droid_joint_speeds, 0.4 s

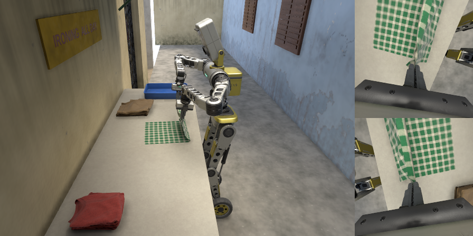R joints 94 49 -100 139 -101 74 0, 309 -114 199, 13 17 -98, 99 1 13, 2. L joints 78 70 -84 143 -101 79 -17, 305 191 199, 13 -17 -98, -99 -1 -13, 2. Torso joints 473. Base. Camera 466 1629 923, -8 -89 -45, -100 9 -1

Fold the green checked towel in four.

[-0.01, 0.00, 0.00, -0.03, 0.01, -0.01, -0.02, 0.95, 0.00, -0.01, 0.00, -0.03, 0.00, 0.00, -0.01, 1.00, 0.000, -0.005, 0.000, 0.000]
